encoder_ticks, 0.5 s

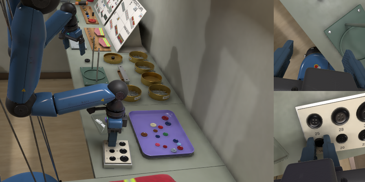R joints 8 -16 119 0 -103 9, 331 -249 36, 0 0 -100, -28 -96 0, 17. L joints 35 -9 127 0 -103 0, 353 408 121, 21 15 -97, 57 -82 0, 94. Torso joints 720. Base. Camera -87 -1219 870, 39 77 -50, 91 -39 12
2135,1866,3399,2048,878,2146,17,2449,1946,3495,2049,870,2045,94,720,0,0,2048

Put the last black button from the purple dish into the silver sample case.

2135,1866,3399,2048,879,2146,32,2449,1946,3495,2049,870,2045,94,720,0,0,2048
